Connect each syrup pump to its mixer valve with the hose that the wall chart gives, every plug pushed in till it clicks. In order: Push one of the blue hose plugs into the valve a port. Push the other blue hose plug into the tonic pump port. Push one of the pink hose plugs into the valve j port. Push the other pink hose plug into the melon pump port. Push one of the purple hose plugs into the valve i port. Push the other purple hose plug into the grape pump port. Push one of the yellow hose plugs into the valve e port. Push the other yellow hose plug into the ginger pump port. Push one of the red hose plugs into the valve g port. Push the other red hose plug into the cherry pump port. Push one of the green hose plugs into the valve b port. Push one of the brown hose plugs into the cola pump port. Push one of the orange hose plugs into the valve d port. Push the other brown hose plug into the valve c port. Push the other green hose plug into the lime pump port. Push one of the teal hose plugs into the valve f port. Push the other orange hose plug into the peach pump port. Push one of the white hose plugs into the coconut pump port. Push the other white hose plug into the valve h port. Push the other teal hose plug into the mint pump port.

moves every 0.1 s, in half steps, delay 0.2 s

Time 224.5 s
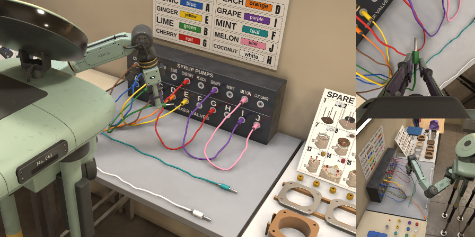C531 R489679583522597506530499404015e396654562

R508480569502464500500e524472501
R507484571500464498500e528474502
R507490571502464498500e530480504
R507496573502464500500e533484507
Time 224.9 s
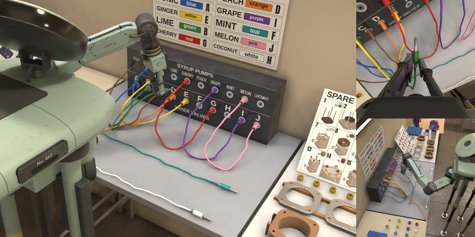C531 R491674598519598512555499416015e402649563

R507500573502464500500
R507504571502464500500
R506522567502468500500
R507540555502474500500
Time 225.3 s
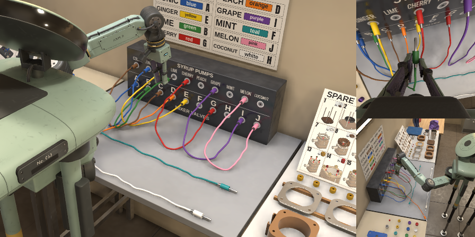C531 R492673614515597516576499434015e410646565

R507544534502484498500
R505536513e497510503
R502518502e494502499
hold
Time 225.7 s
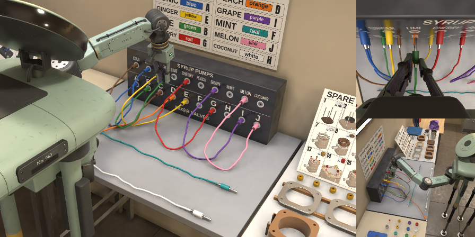C531 R494681624512597519585500448015e413649567

hold
hold
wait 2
R503500505
R506500509
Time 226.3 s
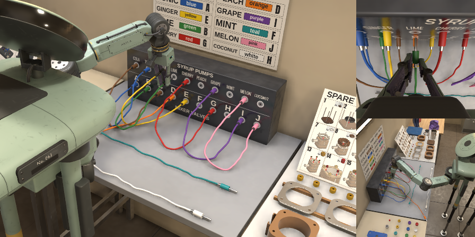C531 R494682624512597520585500448015e413649567

R506500509
R506500509
R506500509
R506500509
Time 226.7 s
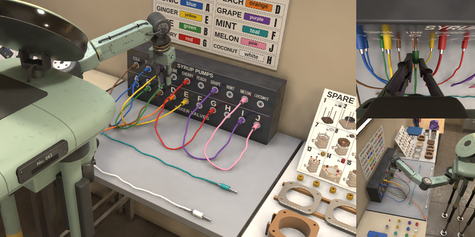C531 R495682626512597519585500448015e415649567

R506500509
R508500510
R508500510
R508500510
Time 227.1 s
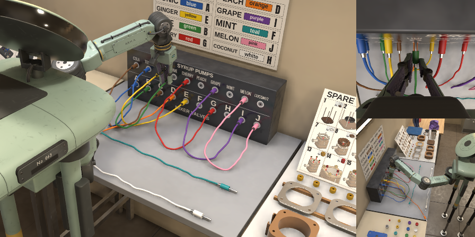C531 R496682628512597520585500448015e418650568

R508500510
R508500512
R508500510
R510500510
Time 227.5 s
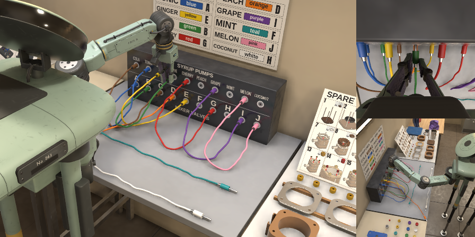C531 R497682630512597519585500448015e420650568

R512502513
R511502517
R511502517
R511502515
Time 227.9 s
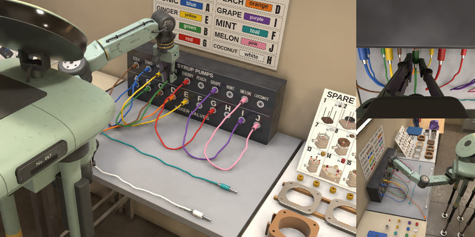C531 R498682632512598519585500448015e423650569

hold
R507502508
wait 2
R503502503
R502502498502500498514
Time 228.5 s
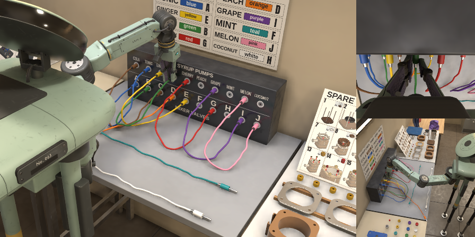C531 R499682633511598519585500448015e424650569

R500502498502500498513
hold
hold
R500496498
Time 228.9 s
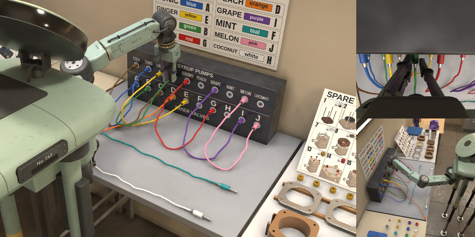C531 R499682633512597520585500448024e423650569

R501472494500502500500e504480493
R504450482500506500500
R514450452500516500500
R529464424500526500500
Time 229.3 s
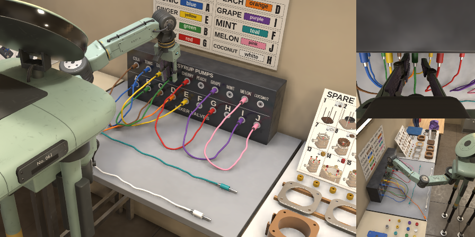C531 R499678632512597520585500447028e424647568

R538480408500532502500e485488493
R542494399498534502500e489494496
R543502397498536500500e492500498
R544506399498536500500e500504502
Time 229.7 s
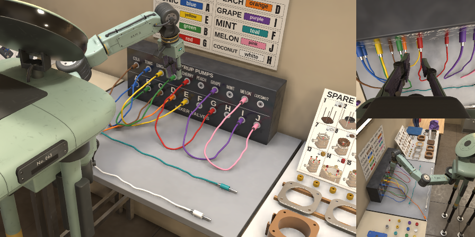C531 R506671615516597517572501431028e421645566

R547504397498536500500e509504504
R547506396498536502500e516504503
R545508397498536502500e522504505
R544510399498536500500e525504505
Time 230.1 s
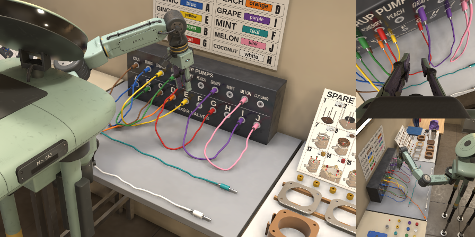C531 R515672592519597512552500414028e422645567

R546516399498538500500e529508506
R544524399498538500500
R541532403498536502500
R541538406498536502500
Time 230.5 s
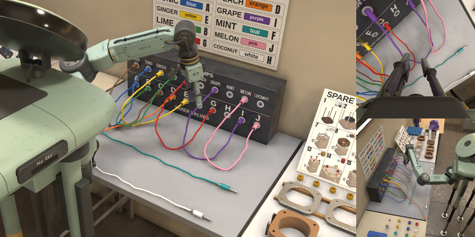C531 R525675570521597506526501403028e428647568

R541542406498534500500e543516507
R539542406500534500500e546512504
R539542404500536500500e553516503
R538542408498536500500e557520502
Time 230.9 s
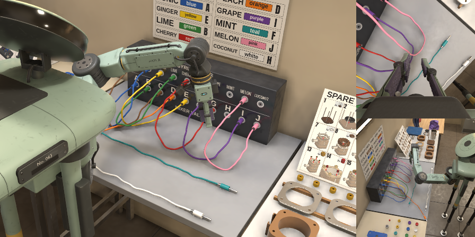C531 R534683549522598500500500400028e438650570

R536544409498536500500e559522500
R535546411498536500500e562522497
R529556433500534500500
R520564453500530500500
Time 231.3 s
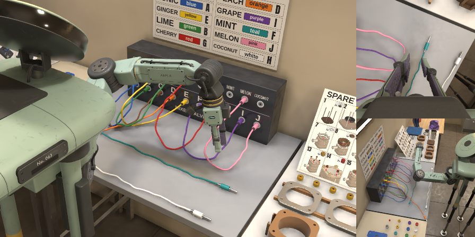C531 R542693528520598494472500404028e452654569

R509556477498520500500
R501540494498510500500
R500520500
hold
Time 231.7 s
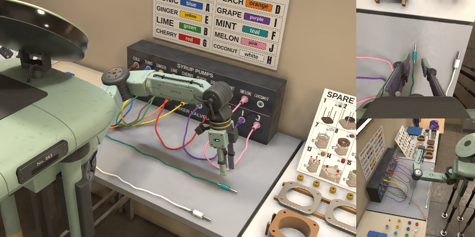C531 R546705520518598490454499411028e457662570

hold
R500500502
hold
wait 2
R494520507500506498500e489506504
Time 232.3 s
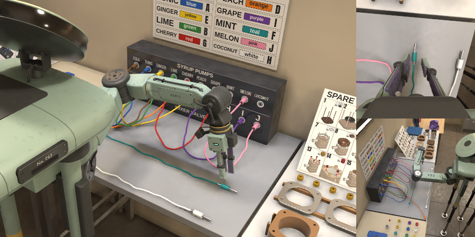C531 R546707520519598490454499411028e457662570

R491538514500510498500
R493542513
R497538505500502500500
R500532502
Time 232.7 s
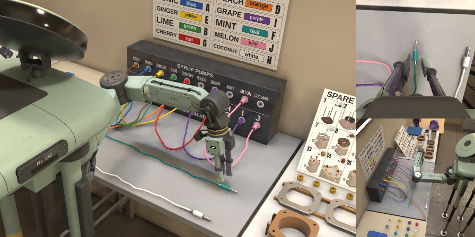C531 R544713522519598489450500413028e454666571

R500528500
R500522500
R500516500
hold
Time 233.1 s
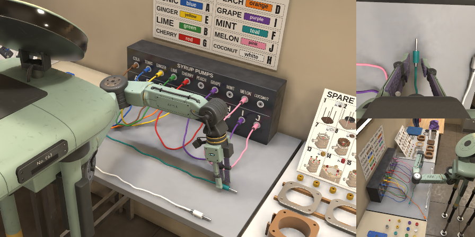C531 R544720522519598489450500414028e454669572

R500502500
R500500500500500500472
hold
hold
hold
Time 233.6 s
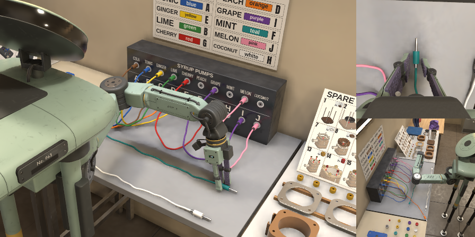C531 R544721522519598489450500413026e454670572

hold
hold
hold
hold
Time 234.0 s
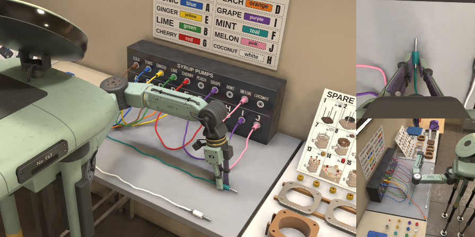C531 R544721522519598489450500413015e454670572

hold
hold
R500472500500496500500e498478498
R500444500500490500500
R500422500500478500500
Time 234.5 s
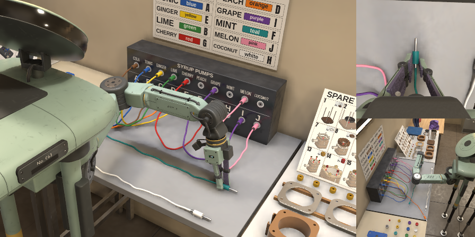C531 R544720522519598489450500413015e454668572

R500412502500468500500e498444489
R495416515500464500500e488442489
R489424532500462500500e479452491
R484438554500462500500e468464495
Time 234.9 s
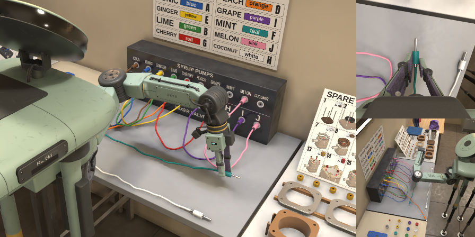C531 R544703523521598493467500406015e453657570

R479448569500462500500e458470497
R477454577500462500500e453474498
R475456580500462500500e454476496
R474456582500462500500e458478495
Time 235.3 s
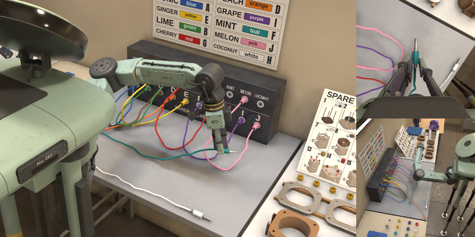C531 R540689535523597499496500400015e444650569

R474458584500462500500e462478494
R474460582502464500500e465478492
R474462584502462498500e469478491
R474470584502462498500e471482492
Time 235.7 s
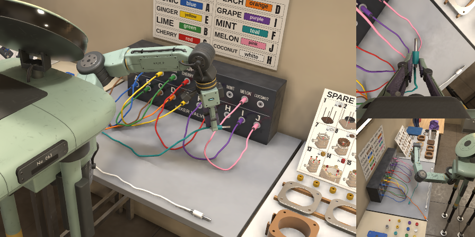C531 R535680553522597505524499403015e435645568

R473476586500462500500e477482491
R473482586500462500500
R471486588502462500500
R471492590502462500500
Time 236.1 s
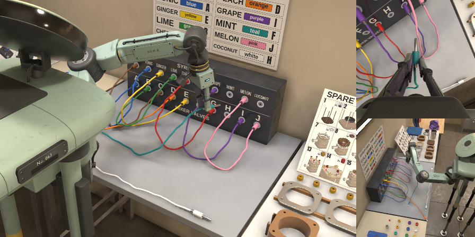C531 R529673572520597511551499414015e430642566

R470498592502462500500
R472504590502464500500e495496497
R473512588502464498500e496498499
R480536573502472498500e495512505
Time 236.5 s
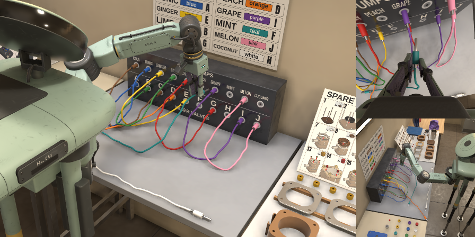C531 R522672592516597517573500432015e428641566

R490562549502482500500e494526511
R498580528502490500500e493536515
R506584511e491538514
R505584507e493536513
